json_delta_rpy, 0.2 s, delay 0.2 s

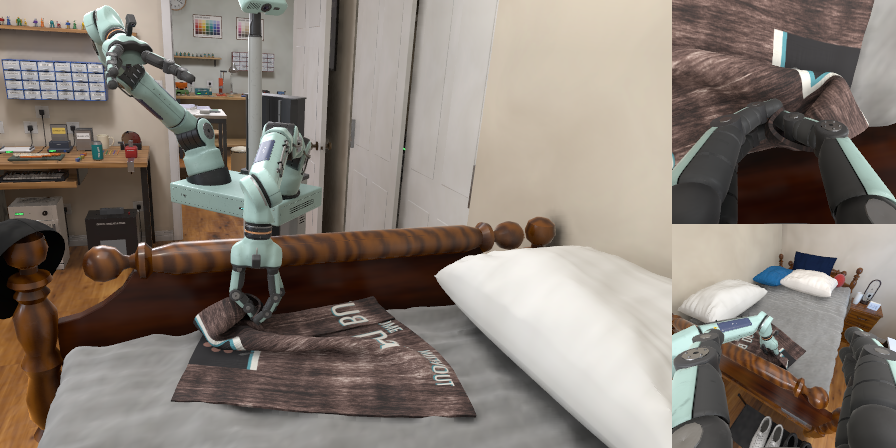R 709 242 1450, 30 87 -39, 94 -33 0, 152, tips 0 -92 177, 15 91 178, -15 91 178. L 764 572 954, 15 3 -99, 61 -79 7, 0, tips 0 -3 173, 15 -11 179, -15 -22 174. Camera 1598 1186 1526, -85 -42 -32, -46 89 5

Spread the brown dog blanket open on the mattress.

{"left": {"grip": 0.24, "thumb": {"thumb_x": 0.0, "thumb_y": 19.1, "thumb_z": 1.9}, "index": {"index_x": 0.0, "index_y": -13.1, "index_z": 0.9}, "middle": {"middle_x": 0.0, "middle_y": -2.7, "middle_z": 0.9}}}
